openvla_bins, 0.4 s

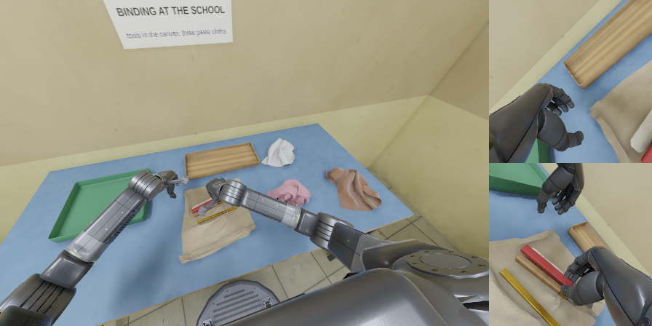R -123 150 711, -6 60 80, -62 -64 44, 11, tips 16 33 125, 20 60 126, 3 60 126, -13 58 121, -28 56 109. L -296 112 708, -2 65 76, 18 75 -64, 46, tips 15 -16 125, 21 -77 125, 4 -77 126, -13 -77 122, -27 -79 109. Base. Camera 663, 0 -69 -73

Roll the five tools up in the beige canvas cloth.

126 130 129 128 126 127 0 128 128 128 128 128 128 128 128 128 128 128 128 128 128 128 128 128 128 128 128 128 121 128 128 128 128 128 128 128 128 128 128 128 128 128 128 128 128 128 128
